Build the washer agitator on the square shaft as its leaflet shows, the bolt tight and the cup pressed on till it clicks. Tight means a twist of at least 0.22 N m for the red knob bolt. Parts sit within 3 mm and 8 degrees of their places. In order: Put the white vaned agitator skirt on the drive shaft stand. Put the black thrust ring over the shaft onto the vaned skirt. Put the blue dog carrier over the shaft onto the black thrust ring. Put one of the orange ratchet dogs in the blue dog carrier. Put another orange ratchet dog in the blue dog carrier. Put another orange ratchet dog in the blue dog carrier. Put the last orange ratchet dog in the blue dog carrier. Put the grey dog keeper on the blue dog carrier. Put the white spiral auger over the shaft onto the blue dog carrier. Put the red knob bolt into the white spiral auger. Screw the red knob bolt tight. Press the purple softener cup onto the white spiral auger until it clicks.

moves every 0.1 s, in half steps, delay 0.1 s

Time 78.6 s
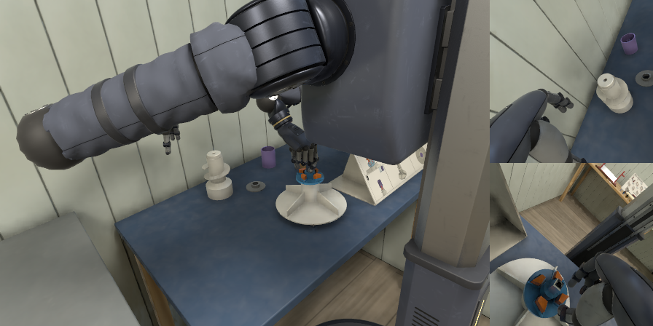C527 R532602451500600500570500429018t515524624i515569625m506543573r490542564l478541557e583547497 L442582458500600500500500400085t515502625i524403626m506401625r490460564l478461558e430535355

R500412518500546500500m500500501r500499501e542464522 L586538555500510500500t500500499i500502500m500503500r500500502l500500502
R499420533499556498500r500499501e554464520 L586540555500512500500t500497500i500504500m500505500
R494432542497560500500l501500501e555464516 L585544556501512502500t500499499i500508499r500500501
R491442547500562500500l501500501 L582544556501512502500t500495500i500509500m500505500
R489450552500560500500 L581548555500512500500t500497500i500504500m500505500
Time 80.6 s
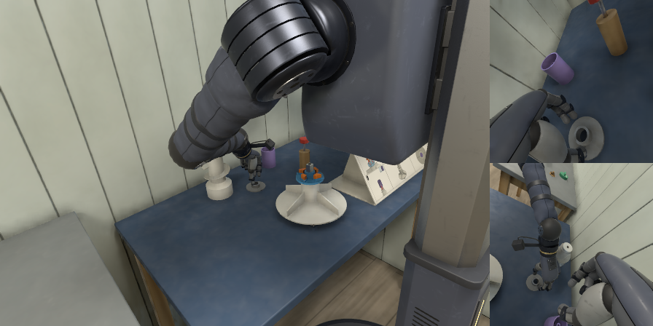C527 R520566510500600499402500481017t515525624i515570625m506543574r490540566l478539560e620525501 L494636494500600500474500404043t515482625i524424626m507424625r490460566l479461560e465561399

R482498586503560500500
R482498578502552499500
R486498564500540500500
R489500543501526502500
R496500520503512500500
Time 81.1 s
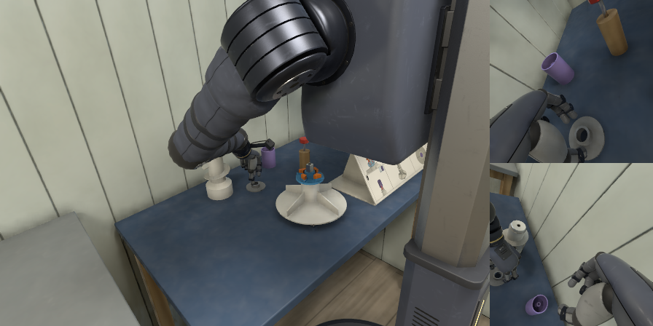C527 R516566529500600499403500523017t515525624i515570625m506543574r490540566l478539560e616525502 L494636494500600500474500404043t515483625i524424625m506424625r490460566l479461560e465561399

hold
hold
hold
hold
L500512500
L500522500t500495499i500504500m500503500
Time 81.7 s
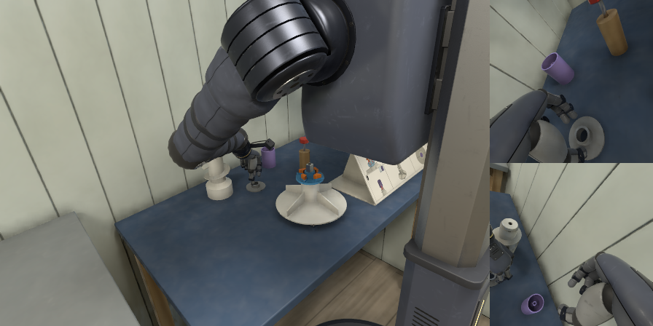C527 R516566529500600500403500524017t515525624i515570625m506543574r490540566l478539560e616525502 L494636494500600500474500404043t515483625i524424625m506424625r490460566l479461560e465562399

L502526499t500494499m500504500
L500522500t500495500m500504501
L500514497t500497500i500504500m500504500
L500506497t500497500i500504500m500505500
Lt500496500i500504500m500505500
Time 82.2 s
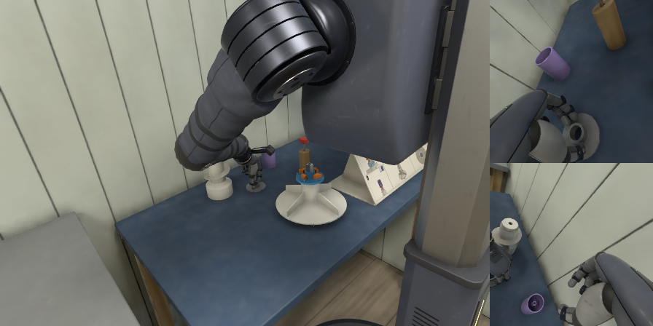C527 R516566529500600500403500524017t515525624i515570625m506543574r490540566l478539560e616525502 L494641494500600500474500404032t515477624i524429625m506429625r490460566l479461560e468563399

Li500504500m500505500
Lt500497500i500504500m500505500
Lt500501500i500504500m500501500
Lt500497500i500501500m500501500
Lt501491498i500502499m500503498r500500498l500500498
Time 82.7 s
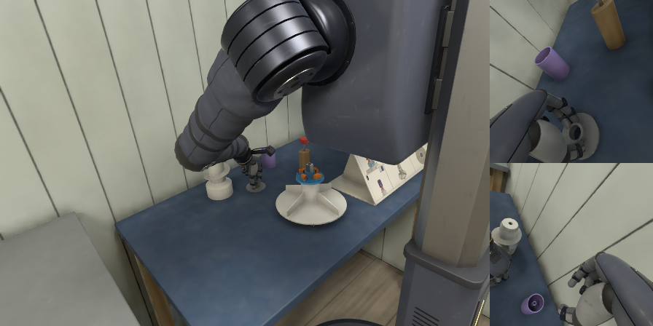C527 R516566529500600500403500524017t515525624i515570625m506543574r490540566l478539560e616525502 L494641493500600500474500404027t515476625i524434625m506434626r490460566l479461560e468563399

L500496500t501485497i499504499m500506498r500500497
L500476500t501485496i499505498m500506497l501500497
L500454497500502500500i499507498m499507497r500500497l501500497
L511430488500506500500m499508497r500500497
L528416474500508500500r500500497l500500498e453474482
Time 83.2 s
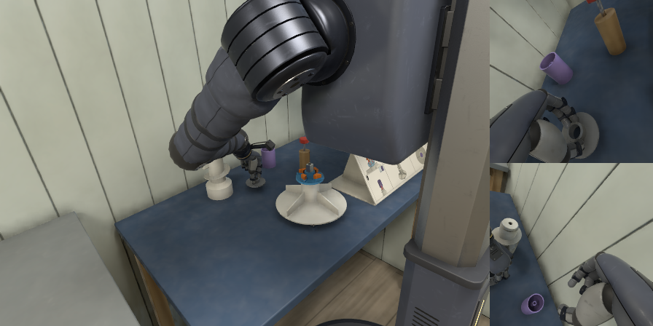C527 R516566529500600500403500524017t515525624i515570625m506543574r490540566l478539560e616525502 L495632493500600500472500404023t515472624i524433625m506434625r490460562l479461556e463561397

L542412459500510500500r500500497l500500498e453474479
L551414449499512498500e461478478
L557418444499514498500m500507498r500499497l500499498e468480480
L561424442500516500500e474482488
L566432441500516500500
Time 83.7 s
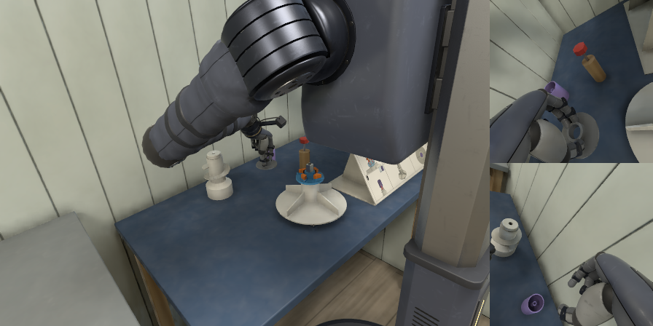C527 R516566529500600500403500524017t515525624i515570625m506543574r490540566l478539560e616525502 L509610480500600501461501408023t515473624i524434625m506434625r490459558l479460553e453555392

L570436438497516500500r499499498l500499498
L570438438497514500500
L575444436499514498500
L576454432499514498500r500498499l500499499
L574466432497512500500e512500514
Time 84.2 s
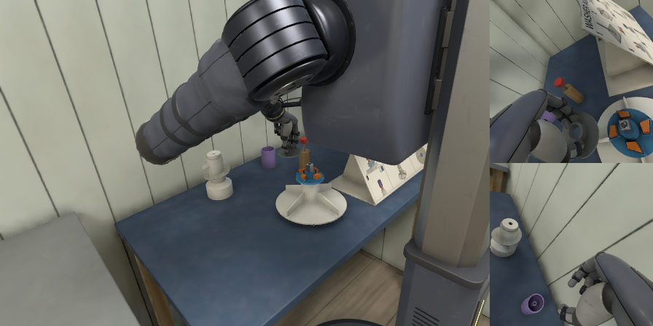C527 R516566529500600500403500524017t515525624i515570625m506543574r490540566l478539560e616525502 L530594461500600500449500414023t515473624i524434625m506434625r490458556l478458551e452554392

L558492445498510501500e513506510
L540518463500508500500
L520536480
L505536493
L499524498
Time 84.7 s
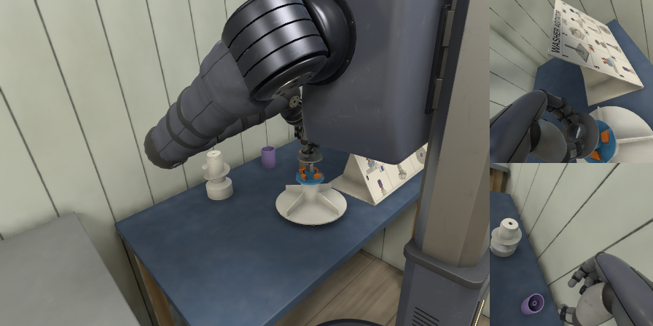C527 R516566529500600500403500524017t515525624i515570625m506543574r490540566l478539560e616525502 L537599454500600500445500416023t515473624i524434625m506434625r490457556l478458551e455558392

hold
hold
hold
L499508498
L497518500
L498522501
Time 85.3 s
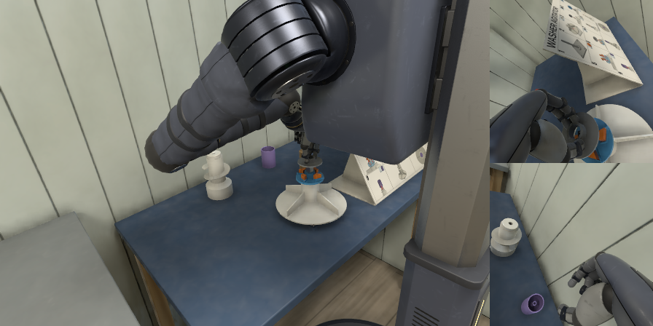C527 R516566529500600500403500524017t515525624i515570625m506543574r490540566l478539560e616525502 L537602454500600500445500416023t515473624i524434625m506434625r490457556l478458551e455559391

L500520500
L500512500
hold
Lt499486497
hold
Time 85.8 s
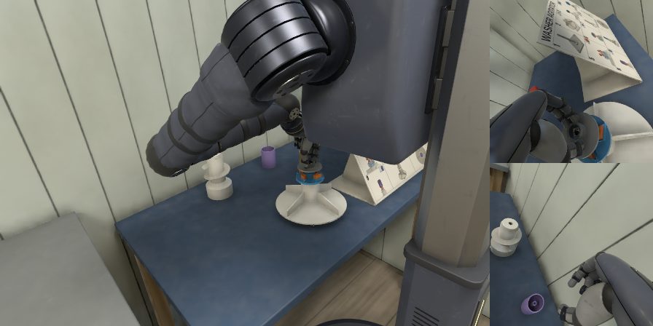C527 R516566529500600500403500524017t515525624i515570625m506543574r490540566l478539560e616525502 L537604454500600500445500416023t515473624i524434625m506434625r490457556l478458551e456560390

L500500500
L500508500
L500516500t501490497i499505499m500506498
L500518500t500496499i500502499m500502499
L501516502t500501500i500499500m500499500
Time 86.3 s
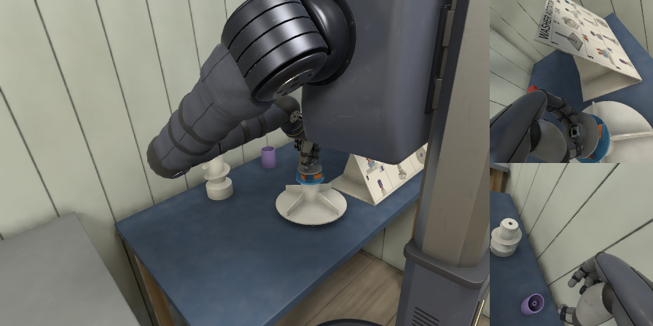C527 R516566529500600500403500524017t515525624i515570625m506543574r490540566l478539560e616525502 L537607455500600500445500416024t514473624i524434625m506434625r490457556l478458551e456561389

Lt500502500i500498500m500498500
L500500500t500503500i500496500m500496500
L499480498t500503500i500495500m500495500
L497460500t500504500r500502502l500501502
L488438505500502500500t501507500i500493501m500493500r500501504l500501503
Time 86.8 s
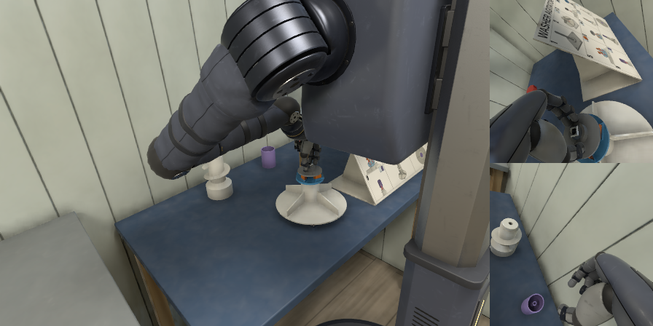C527 R516566529500600500403500524017t515525624i515570625m506543574r490540566l478539560e616525502 L537604455500600500445500416034t514477625i524428625m506429625r490457556l478458551e456560390

L475426511500504500500t501504500i500497501m500497500r500502507l501502506e472454516
L450430524500506500500t501506500i500495500m500494500l500501504e460442508
L428444535500508500500t500503500i500498500m500497500r500500504
L414458541499510498500t500504500i500496500m500496500r500500502l500500502
L409468541499512498500r500500502
